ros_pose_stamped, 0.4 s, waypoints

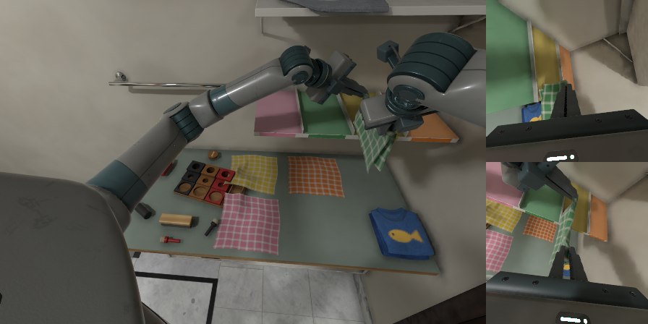R 693 -87 508, 65 2 -76, 47 -80 38, 12. L 855 13 503, 73 -53 -43, 23 -40 89, 2. Base. Camera 149 -66 834, 57 42 -71, 58 -82 -3
right_pose: {position: {x: 0.6930, y: -0.0871, z: 0.5081}, orientation: {x: 0.890, y: 0.300, z: 0.330, w: 0.100}}
right_gripper: {position: 0.0122}
left_pose: {position: {x: 0.8549, y: 0.0133, z: 0.5034}, orientation: {x: 0.785, y: 0.314, z: 0.287, w: 0.451}}
left_gripper: {position: 0.0022}
base: {forward: 0.0000, left: 0.0000, turn_left: 0.000}

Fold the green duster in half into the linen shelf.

right_pose: {position: {x: 0.7511, y: -0.0557, z: 0.5105}, orientation: {x: 0.889, y: 0.299, z: 0.332, w: 0.097}}
right_gripper: {position: 0.0066}
left_pose: {position: {x: 0.9151, y: 0.0428, z: 0.5043}, orientation: {x: 0.790, y: 0.314, z: 0.286, w: 0.442}}
left_gripper: {position: 0.0007}
base: {forward: -0.0001, left: -0.0005, turn_left: -0.001}
